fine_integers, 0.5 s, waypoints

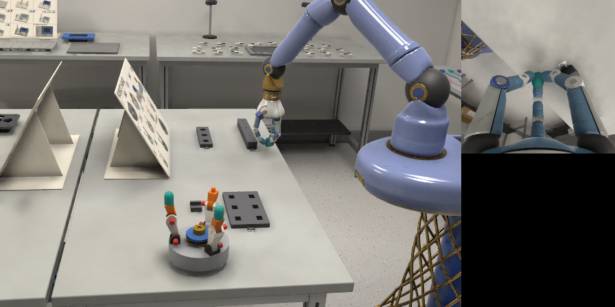R 391 -365 864, 0 0 -100, 42 -91 0, 14, tips 0 -15 146, 13 7 146, -13 7 145. Base. Camera 781 1287 1526, -15 -91 -39, -99 14 4
39102,-36468,86372,30649,6702,-10,1376,0,-1500,14587,1257,730,14577,-1333,711,14550,0,0,0

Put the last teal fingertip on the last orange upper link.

43960,-25884,96016,30782,5941,-19,49,0,-69,13857,-545,-368,13475,513,-335,13449,0,-2,1
